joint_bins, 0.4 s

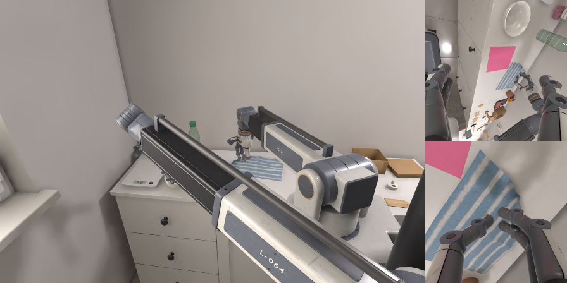R joints 62 88 101 -2 -77 -5, 309 -676 855, 6 -18 -98, 55 -82 18, 6, tips 0 -12 146, 12 11 146, -12 11 146. L joints -35 102 232 33 -92 139, 521 -327 1039, -21 -52 -83, 23 -85 47, 126, tips 0 75 145, 12 -74 147, -12 -74 147. Torso joints 601. Camera 242 363 1478, 18 -87 -46, -98 -18 -5

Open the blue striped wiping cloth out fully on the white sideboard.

128 125 128 128 135 156 13 128 128 128 128 128 128 128 128 128 128 128 128 128 128 128 255 128 128 128 128 128 128 128 128 128 128
